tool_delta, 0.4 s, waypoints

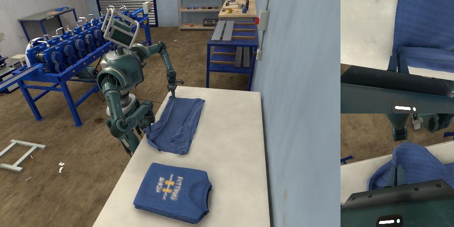R -218 985 1198, -7 100 1, 27 1 96, 4. L -40 994 1647, 0 100 -1, -28 -1 -96, 5. Base. Camera 1817, -4 58 81, 100 7 0

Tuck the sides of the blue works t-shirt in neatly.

R497493464500511500496 L500500485501500500495
